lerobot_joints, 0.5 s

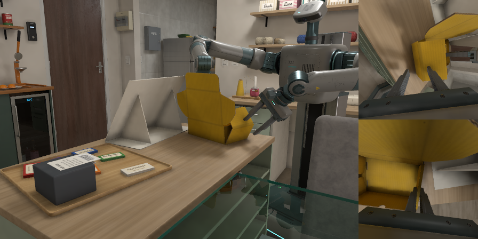R joints 108 32 -117 96 104 -72 54, 637 -184 67, 0 0 -100, 7 -100 0, 10. L joints 87 48 -95 104 114 -46 48, 607 92 78, 5 -70 -71, 5 -71 71, 61. Torso joints 578. Base. Camera 1507 824 345, -57 -79 -21, -81 59 0
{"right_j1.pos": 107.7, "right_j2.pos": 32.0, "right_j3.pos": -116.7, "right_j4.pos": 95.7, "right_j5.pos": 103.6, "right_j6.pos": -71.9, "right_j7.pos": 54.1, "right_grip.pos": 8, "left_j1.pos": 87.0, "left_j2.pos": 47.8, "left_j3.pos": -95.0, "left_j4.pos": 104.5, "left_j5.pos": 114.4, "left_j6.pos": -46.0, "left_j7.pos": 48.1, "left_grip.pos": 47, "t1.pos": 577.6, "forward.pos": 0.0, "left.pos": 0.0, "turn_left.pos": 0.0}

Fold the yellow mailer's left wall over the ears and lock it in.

{"right_j1.pos": 107.0, "right_j2.pos": 31.6, "right_j3.pos": -117.0, "right_j4.pos": 95.6, "right_j5.pos": 103.1, "right_j6.pos": -71.4, "right_j7.pos": 54.4, "right_grip.pos": 0, "left_j1.pos": 98.1, "left_j2.pos": 33.6, "left_j3.pos": -102.5, "left_j4.pos": 100.6, "left_j5.pos": 106.3, "left_j6.pos": -55.0, "left_j7.pos": 65.5, "left_grip.pos": 47, "t1.pos": 579.4, "forward.pos": 0.0, "left.pos": 0.1, "turn_left.pos": 0.0}
